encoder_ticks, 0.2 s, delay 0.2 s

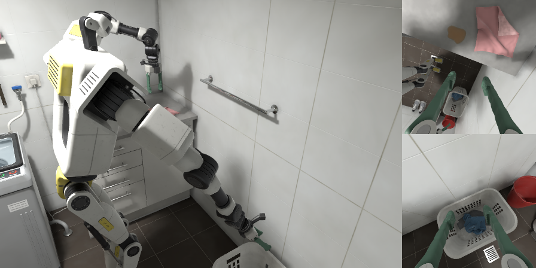R joints 59 32 -120 38 6 -17 -52, 589 -527 644, 61 -18 -77, -29 -96 0, 74. L joints 138 51 -134 98 -70 18 54, 516 462 1122, 0 0 -100, 98 20 0, 68. Torso joints 554. Camera -217 -1198 1776, 48 73 -48, 84 -54 1
2723,2411,683,2485,2121,1851,1459,74,3622,2626,526,3160,1248,2250,2661,68,554

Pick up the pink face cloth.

2720,2409,683,2481,2122,1853,1459,74,3463,2659,583,3019,1278,2192,2283,68,554
